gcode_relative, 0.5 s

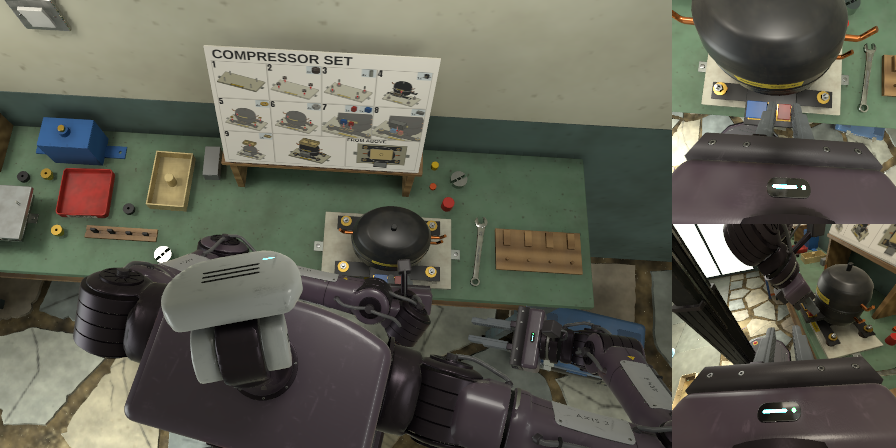R 248 -324 190, 0 92 -40, 100 0 0, 24. L 327 -160 100, 56 12 -82, 20 -98 0, 23. Base. Camera 12 -103 1339, 31 8 -95, 26 -97 0

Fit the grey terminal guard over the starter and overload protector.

T2 G91 G1 X-6.2 Y14.3 Z32.1 A0.1 B-0.3 C-1.0 S22.6
